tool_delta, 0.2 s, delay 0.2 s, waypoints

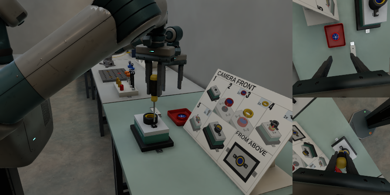R 28 288 773, -1 100 0, -89 -1 46, 29. L 124 374 1062, 0 100 0, -96 0 -30, 75. Base. Camera 511, 0 37 93, 100 1 0

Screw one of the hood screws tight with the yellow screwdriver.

R500500503501500627491 L500500500500500500500 B500500500
